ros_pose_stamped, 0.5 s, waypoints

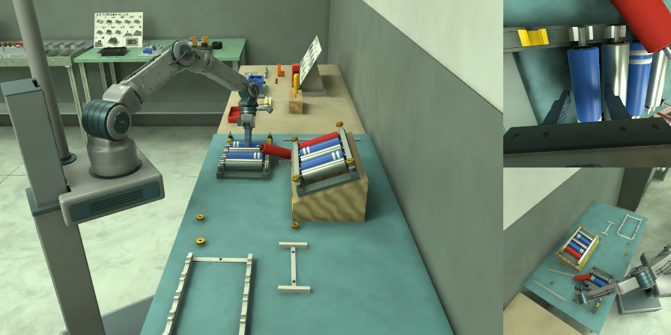R 619 131 890, -26 -35 -90, -52 -73 43, 53. Base. Camera -189 -1313 1637, 44 77 -46, 86 -51 -3
pose: {position: {x: 0.6186, y: 0.1313, z: 0.8899}, orientation: {x: 0.928, y: -0.298, z: -0.070, w: 0.211}}
gripper: {position: 0.0528}
base: {forward: 0.0000, left: 0.0000, turn_left: 0.000}

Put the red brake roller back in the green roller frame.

pose: {position: {x: 0.6187, y: 0.1311, z: 0.8901}, orientation: {x: 0.928, y: -0.298, z: -0.070, w: 0.211}}
gripper: {position: 0.0468}
base: {forward: -0.0001, left: 0.0000, turn_left: 0.000}
